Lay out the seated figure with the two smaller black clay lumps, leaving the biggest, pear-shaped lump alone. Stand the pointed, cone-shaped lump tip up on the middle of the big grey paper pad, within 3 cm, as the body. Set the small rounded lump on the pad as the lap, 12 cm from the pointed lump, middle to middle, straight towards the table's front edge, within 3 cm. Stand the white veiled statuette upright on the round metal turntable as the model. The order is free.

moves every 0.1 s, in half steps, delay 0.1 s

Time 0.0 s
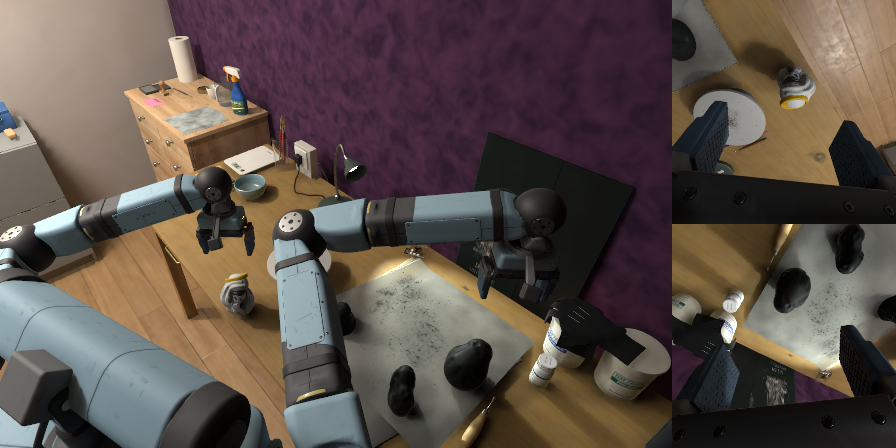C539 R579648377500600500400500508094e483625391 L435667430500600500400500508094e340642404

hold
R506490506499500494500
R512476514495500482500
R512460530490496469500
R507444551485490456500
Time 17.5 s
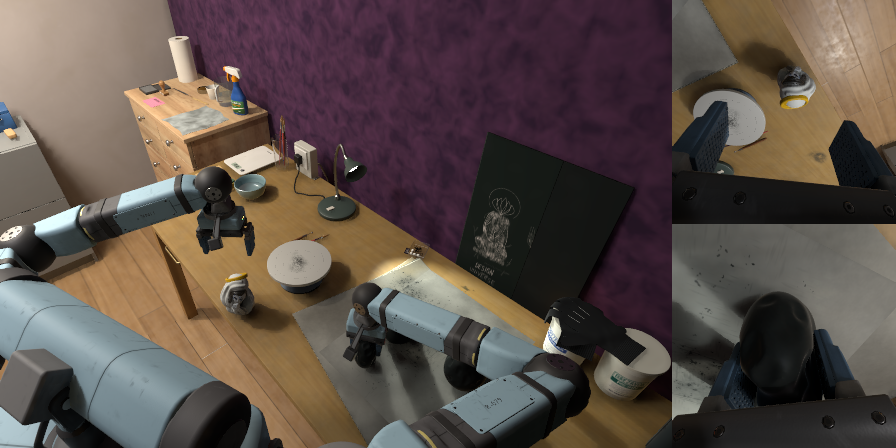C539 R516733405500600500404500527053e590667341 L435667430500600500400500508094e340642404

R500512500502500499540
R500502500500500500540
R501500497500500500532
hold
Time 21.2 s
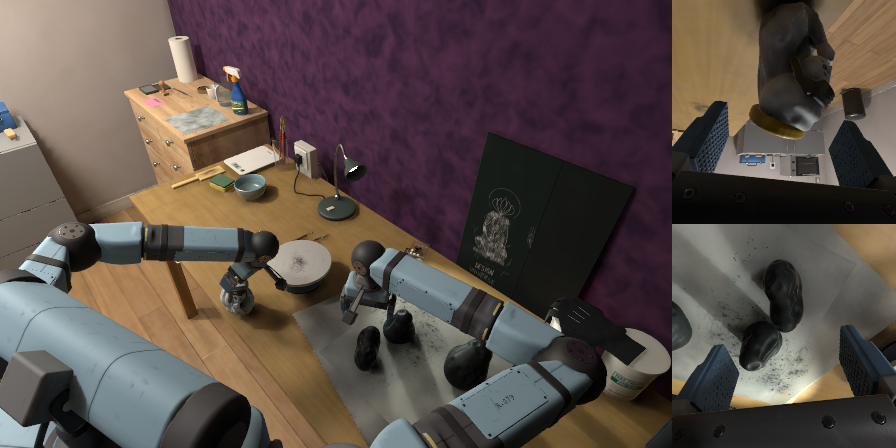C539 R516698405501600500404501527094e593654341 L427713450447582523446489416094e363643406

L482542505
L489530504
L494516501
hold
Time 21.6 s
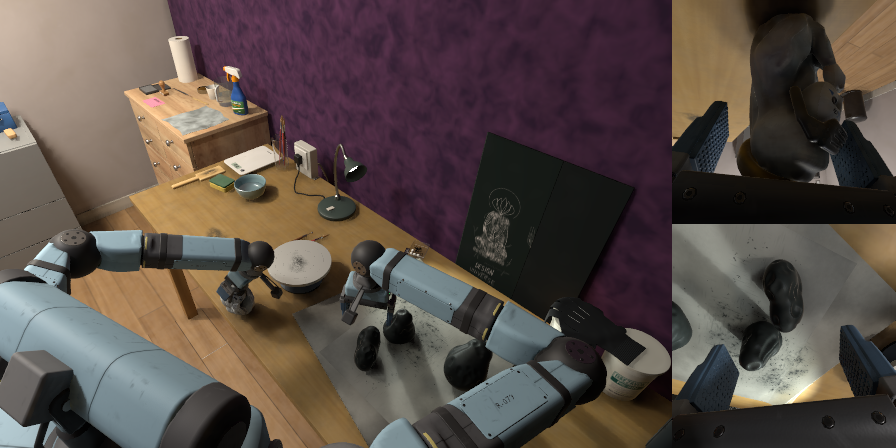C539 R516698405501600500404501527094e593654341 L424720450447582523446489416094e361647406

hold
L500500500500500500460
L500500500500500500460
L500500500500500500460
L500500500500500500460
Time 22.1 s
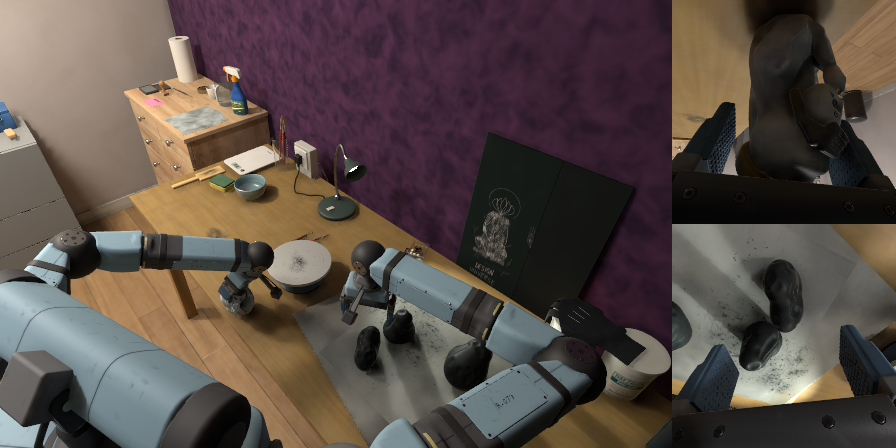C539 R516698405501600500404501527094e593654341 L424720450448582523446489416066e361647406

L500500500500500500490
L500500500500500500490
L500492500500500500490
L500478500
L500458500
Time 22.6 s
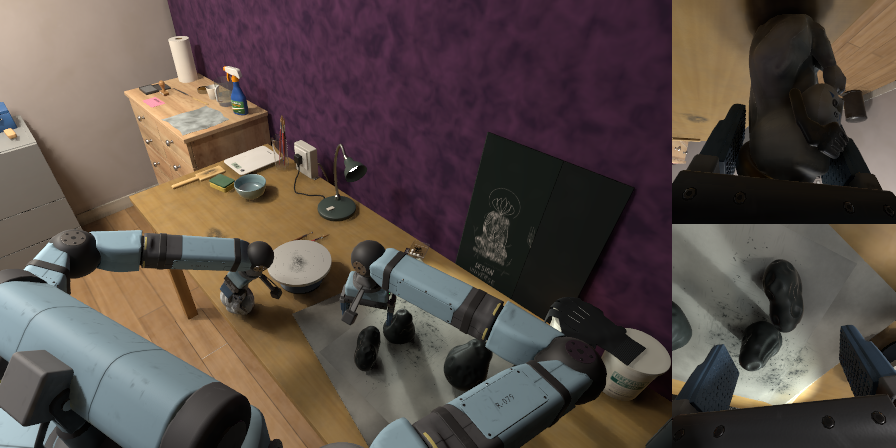C539 R516698405501600500404501527094e593654341 L424718451448582523446489416066e361646406

L502442499
L502430499
L500430500
L500442500
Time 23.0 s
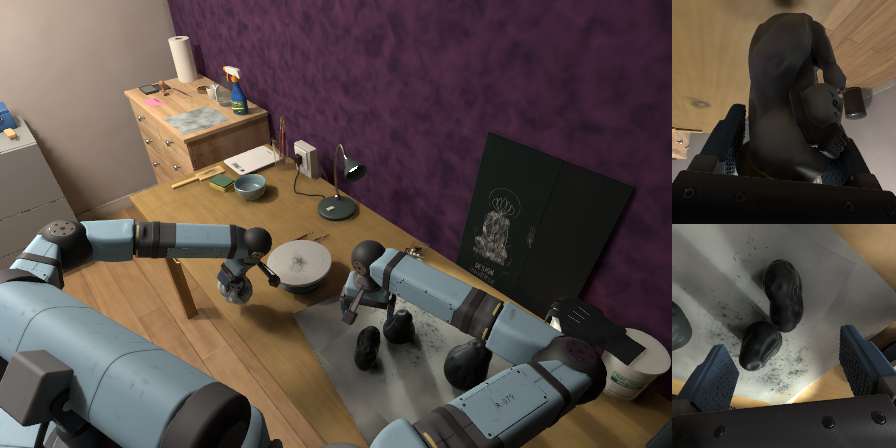C539 R516698405501600500404501527094e593654341 L424704450448582523446489416066e359638406

L500458500
L502474499
hold
L500498500
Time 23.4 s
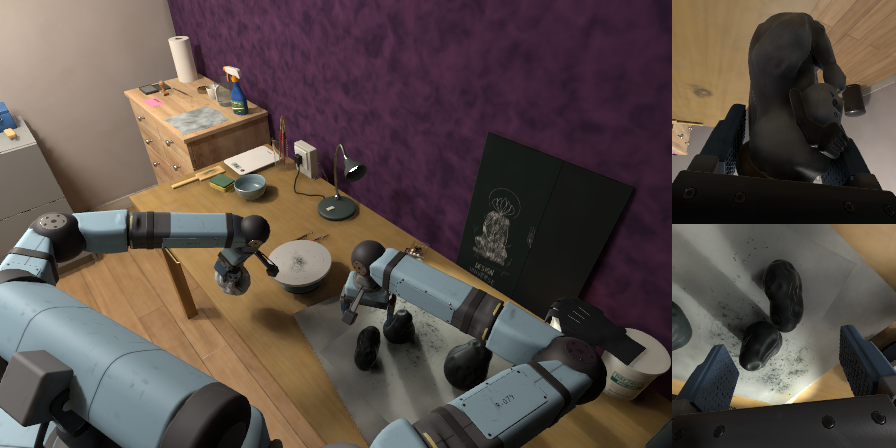C539 R516698405501600500404501527094e593654341 L424699450448582523446489416066e358635405

L500498500
hold
L507496505500504500500
L518496513500510500500
L533496523501518502500
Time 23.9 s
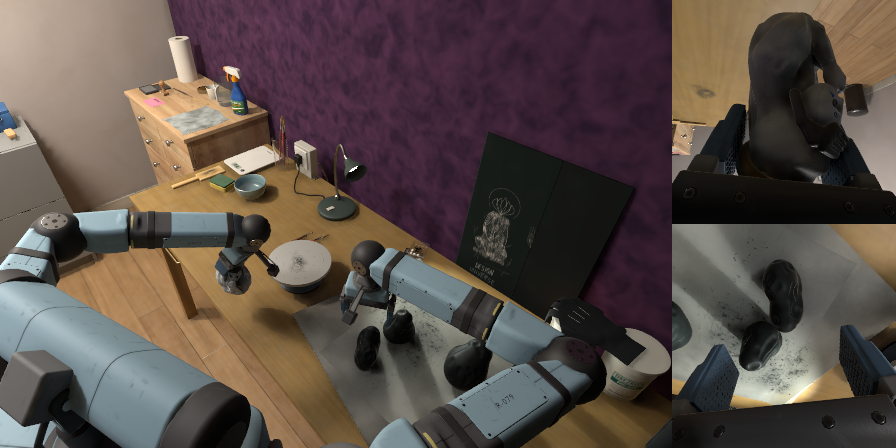C539 R516698405501600500404501527094e593654341 L427698452449582525442489419066e360635405

L549494535501526502500
L560492542500530500500
L566492546500534500500
L567494547502536499500
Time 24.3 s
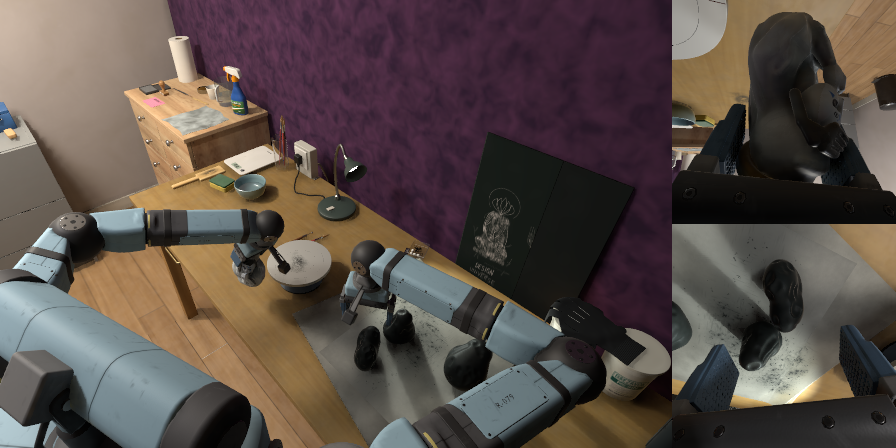C539 R516698405501600500404501527094e593654341 L439698461454582535427488433066e371635405

L566494546502536499500
L566492546500536500500
L569492546500534500500
L569492546500534500500
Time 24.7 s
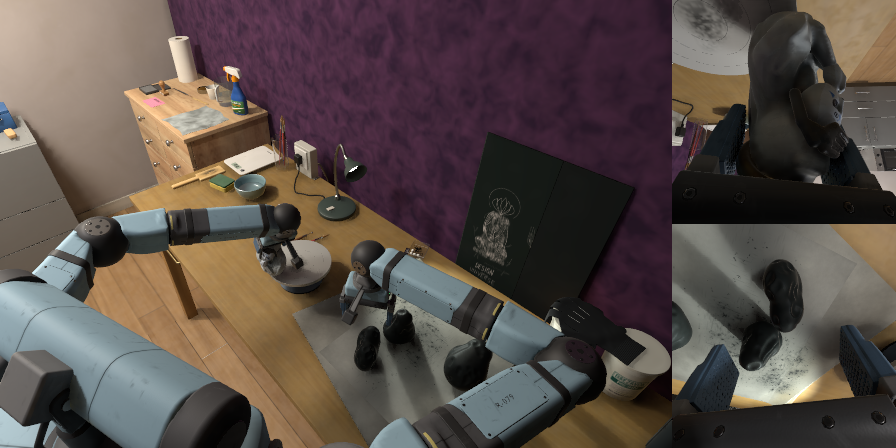C539 R516698405501600500404501527094e593654341 L454696471465582546412488455066e384637403

L568492545502536499500
L561500540502534499500
L550516532500526500500
L532524521500516500500
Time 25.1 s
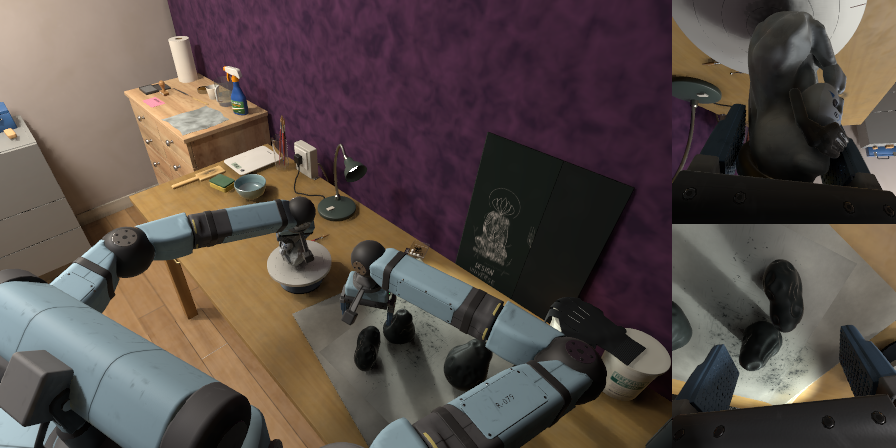C539 R516698405501600500404501527094e593654341 L467698480477582552403488477066e397643399

L514522508502508499500
L503516501502502499528
hold
L500500500
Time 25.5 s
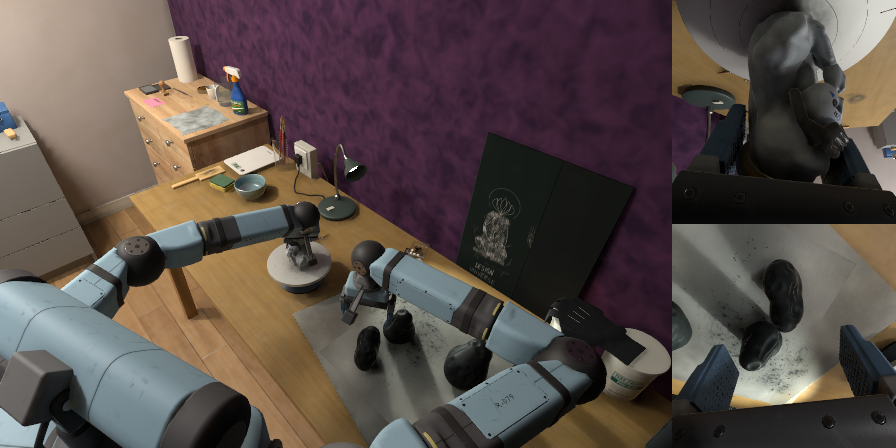C539 R516698405501600500404501527094e593654341 L469701481479582554403489480086e399645398

hold
hold
hold
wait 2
L503486489
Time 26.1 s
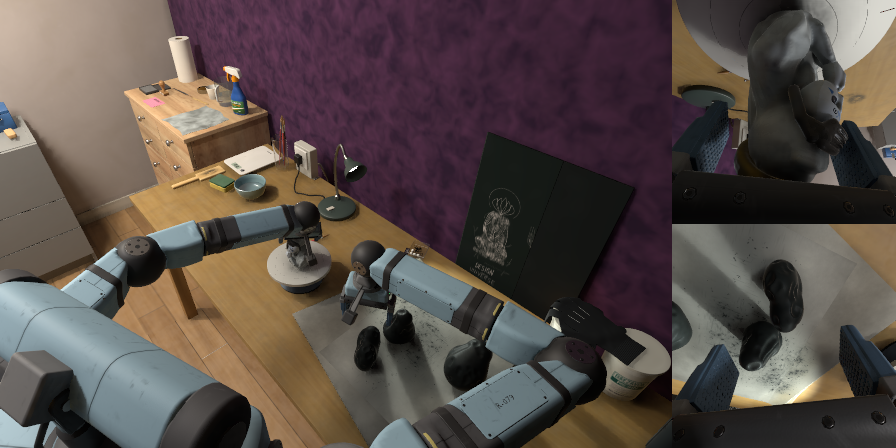C539 R516698405501600500404501527094e593654341 L469701481479582554403489480094e399645398

L508466477
L515442465
L518426454
L518412454
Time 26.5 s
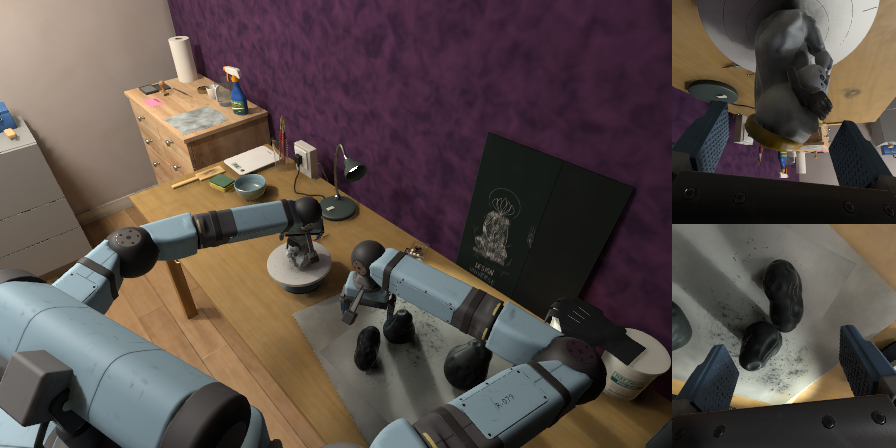C539 R516698405501600500404500527094e593654341 L472690474479582554403489480094e396637399

L516406459
L514408467
L511414474
L506432483
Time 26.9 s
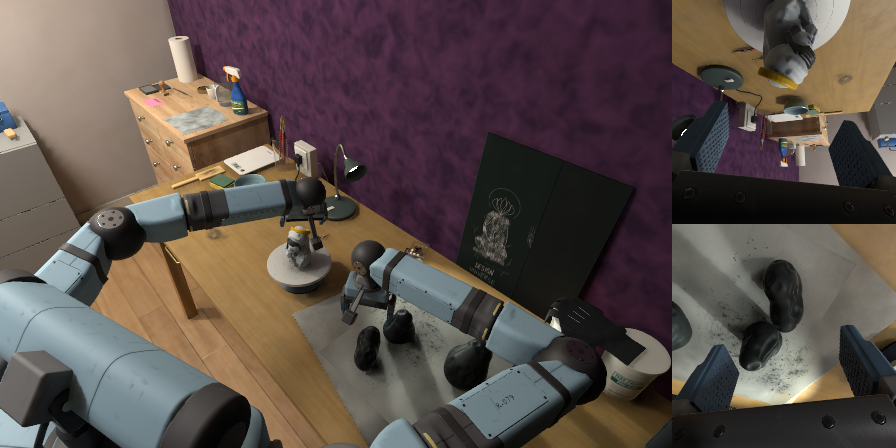C539 R516698405501600500404501527094e593654341 L474669466479582554403489480094e394624398

L505456488
L503480496
L500494500
L500500500
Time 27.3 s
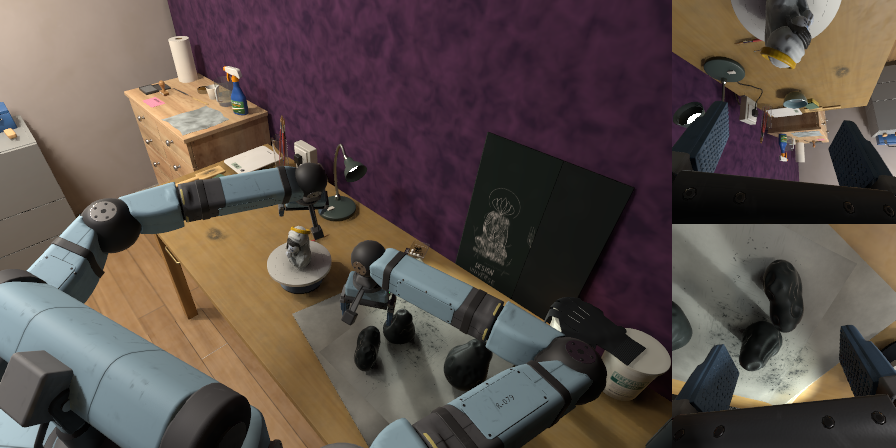C539 R516698405501600500404501527094e593654341 L475663465479582554403489480094e394621397

hold
hold
hold
hold
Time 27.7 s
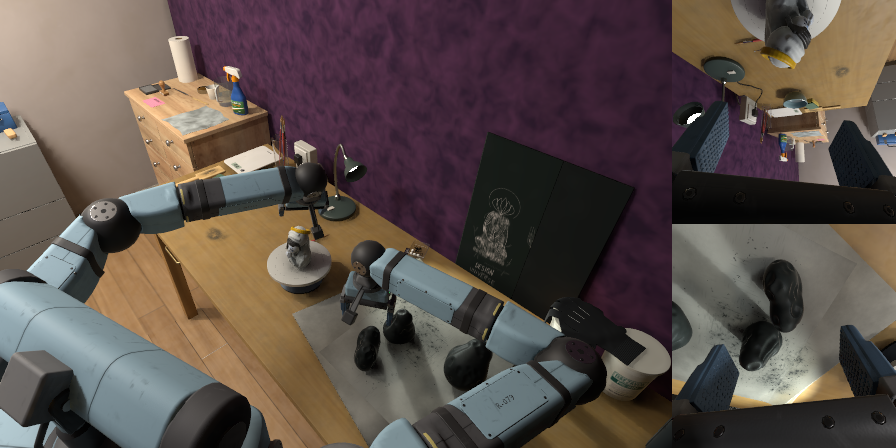C539 R516698405501600500404501527094e593654341 L475663465479582554403489480094e394621397

hold
hold
hold
hold
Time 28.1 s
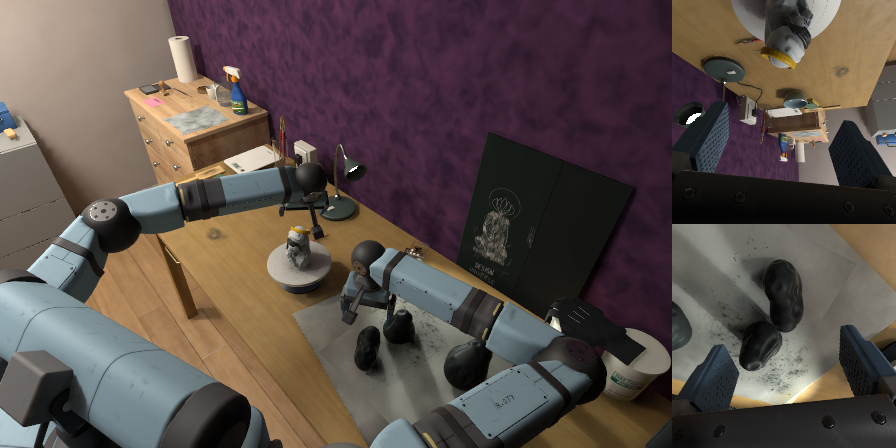C539 R516698405501600500404501527094e593654341 L475663465479582554403489480094e394621397

done
